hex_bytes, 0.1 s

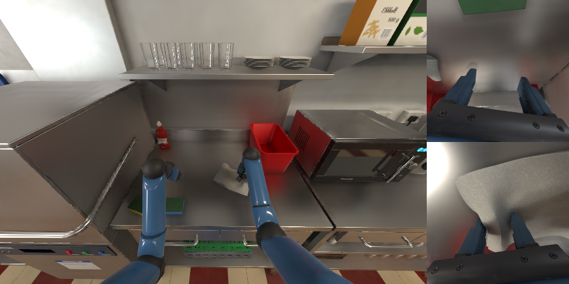R 180 647 535, 3 99 15, -88 -5 47, 45. L -195 534 477, 2 81 59, -97 -13 22, 75. Camera 664, 0 58 82, 100 0 0

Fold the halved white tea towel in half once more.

7FF81C8018008008009F780080080080080080033A
